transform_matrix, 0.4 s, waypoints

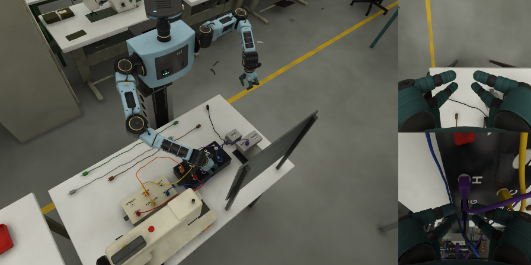R 564 -74 108, 0 47 -88, -100 0 0, 20, tips 19 -19 109, 19 18 108, -19 21 131, -19 -21 131. L 319 407 228, 1 19 -98, 100 0 1, 24, tips 19 20 109, 19 -20 109, -19 -21 131, -19 21 131. Base. Camera 954 -541 1306, -41 38 -83, 61 79 6
right matrix: -0.002 -1.000 0.003 0.564 -0.883 0.003 0.470 -0.074 -0.470 -0.001 -0.883 0.108; gripper: 0.020; thumb: 0.019 -0.019 0.109; index: 0.019 0.018 0.108; middle: -0.019 0.021 0.131; ring: -0.019 -0.021 0.131
left matrix: 0.001 1.000 0.006 0.319 0.982 -0.002 0.191 0.407 0.191 0.005 -0.982 0.228; gripper: 0.024; thumb: 0.019 0.020 0.109; index: 0.019 -0.020 0.109; middle: -0.019 -0.021 0.131; ring: -0.019 0.021 0.131
base: 0.000 0.000 0.000

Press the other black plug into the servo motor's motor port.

right matrix: -0.002 -1.000 0.000 0.564 -0.883 0.002 0.470 -0.072 -0.470 0.001 -0.883 0.161; gripper: 0.021; index: 0.019 0.018 0.109; ring: -0.019 -0.022 0.130
left matrix: 0.000 1.000 0.006 0.319 0.982 -0.002 0.191 0.407 0.191 0.006 -0.982 0.228
